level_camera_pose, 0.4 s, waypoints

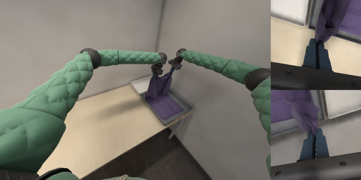R 377 483 840, -11 97 22, -46 -25 85, 4. L 177 482 738, -11 97 23, 45 25 -86, 3. Base. Camera 825, 0 66 75, 100 0 0
R594621460489597522454475585004 L544620435489597523545525414003 B500500500

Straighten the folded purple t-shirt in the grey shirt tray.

R600622450487596524455473585001 L549622425488596525545528415001
